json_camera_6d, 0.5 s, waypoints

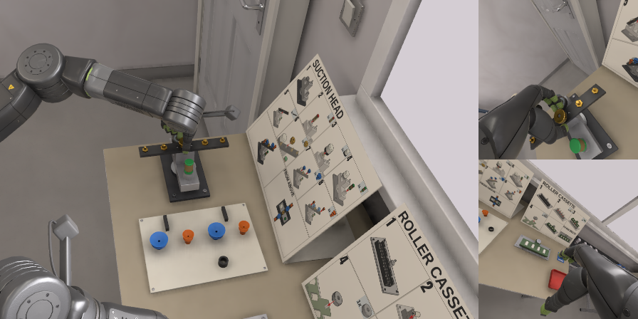R -132 259 643, -12 67 74, 99 3 13, 96, tips 15 -12 123, 21 106 124, 4 106 125, -13 107 122, -28 104 102. L -130 -42 1155, -11 67 74, 17 74 -65, 32, tips 15 -23 124, 24 -70 125, 6 -71 125, -10 -40 66, -21 -40 59. Base. Camera 954, 11 -66 -74
{"right": {"position": [-0.132, 0.259, 0.643], "rotation": [-0.066, -0.745, 0.664, 0.991, 0.029, 0.131], "gripper": 0.096, "thumb": [0.015, -0.012, 0.123], "index": [0.021, 0.106, 0.124], "middle": [0.004, 0.106, 0.125], "ring": [-0.013, 0.107, 0.122], "little": [-0.028, 0.104, 0.102]}, "left": {"position": [-0.130, -0.042, 1.155], "rotation": [0.980, -0.054, 0.193, 0.169, 0.741, -0.650], "gripper": 0.032, "thumb": [0.015, -0.023, 0.124], "index": [0.024, -0.070, 0.125], "middle": [0.006, -0.071, 0.125], "ring": [-0.010, -0.040, 0.066], "little": [-0.021, -0.040, 0.059]}, "base": [0.000, 0.000, 0.000]}

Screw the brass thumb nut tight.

{"right": {"position": [-0.133, 0.258, 0.643], "rotation": [-0.066, -0.746, 0.662, 0.991, 0.028, 0.130], "gripper": 0.096, "thumb": [0.015, -0.012, 0.123], "index": [0.021, 0.106, 0.124], "middle": [0.004, 0.106, 0.125], "ring": [-0.013, 0.107, 0.122], "little": [-0.028, 0.104, 0.102]}, "left": {"position": [-0.130, -0.043, 1.151], "rotation": [0.754, -0.427, 0.499, 0.647, 0.613, -0.453], "gripper": 0.032, "thumb": [0.015, -0.023, 0.124], "index": [0.024, -0.068, 0.125], "middle": [0.006, -0.071, 0.125], "ring": [-0.010, -0.040, 0.066], "little": [-0.021, -0.039, 0.060]}, "base": [0.000, 0.000, 0.000]}
